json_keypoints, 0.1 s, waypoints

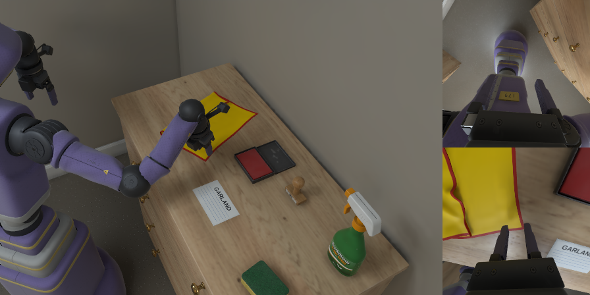R 263 -507 895, 22 -9 -97, -37 -93 0, 26. L 225 -34 988, 0 0 -100, 0 -100 0, 68. Camera -471 -773 1756, 65 19 -74, 30 -95 1
{"right": {"points": [235.7, -496.9, 1011.8, 271.0, -485.9, 895.3, 254.1, -529.0, 895.3]}, "left": {"points": [224.8, -34.6, 1108.0, 224.5, -78.3, 987.9, 224.5, 9.7, 988.1]}}

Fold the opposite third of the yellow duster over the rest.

{"right": {"points": [233.8, -501.1, 990.4, 268.5, -488.5, 873.9, 253.4, -532.2, 873.9]}, "left": {"points": [225.3, -35.1, 1107.8, 225.1, -78.9, 987.7, 225.1, 9.1, 987.8]}}
